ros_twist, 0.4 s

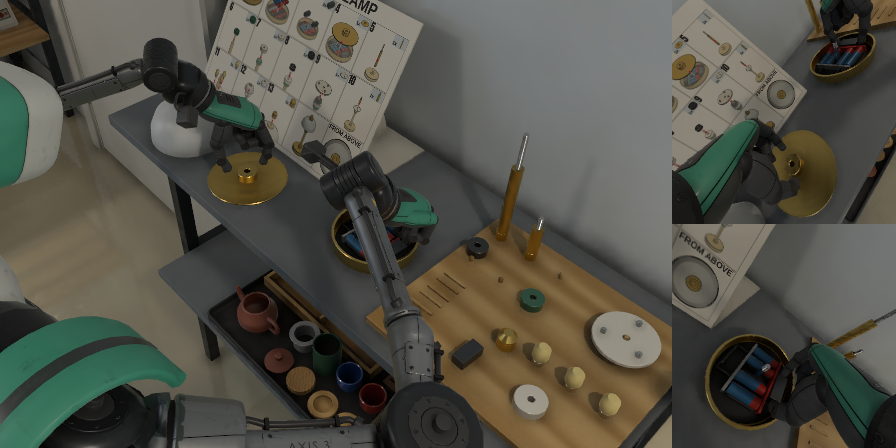R 592 -156 16, -1 0 -100, 99 -17 -1, 25, tips 15 19 124, 16 73 125, 6 45 63, -10 41 56, -22 42 51. L 577 143 25, 0 0 -100, -85 53 0, 29, tips 15 -17 124, 15 -77 125, 6 -44 75, -10 -40 66, -21 -39 59. Base. Camera -13 -540 770, 55 45 -71, 64 -77 1

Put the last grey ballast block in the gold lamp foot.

right_twist: {linear: {x: -0.032, y: -0.064, z: 0.052}, angular: {x: 0.00, y: 0.00, z: 0.00}}
right_gripper: {position: 0.035}
right_thumb: {thumb_x: 0.000, thumb_y: -0.017, thumb_z: 0.000}
right_index: {index_x: 0.001, index_y: 0.022, index_z: 0.000}
right_middle: {middle_x: 0.000, middle_y: -0.003, middle_z: 0.015}
right_ring: {ring_x: 0.000, ring_y: -0.001, ring_z: 0.010}
right_little: {little_x: -0.002, little_y: -0.001, little_z: 0.006}
left_twist: {linear: {x: 0.000, y: 0.000, z: 0.000}, angular: {x: 0.00, y: 0.00, z: 0.00}}
left_gripper: {position: 0.029}
left_thumb: {thumb_x: 0.000, thumb_y: 0.000, thumb_z: 0.000}
left_index: {index_x: 0.000, index_y: 0.000, index_z: 0.000}
left_middle: {middle_x: 0.000, middle_y: 0.000, middle_z: 0.000}
left_ring: {ring_x: 0.000, ring_y: 0.000, ring_z: 0.000}
left_little: {little_x: 0.000, little_y: 0.000, little_z: 0.000}
cmd_vel: {linear: {x: 0.000, y: 0.000}, angular: {z: 0.000}}
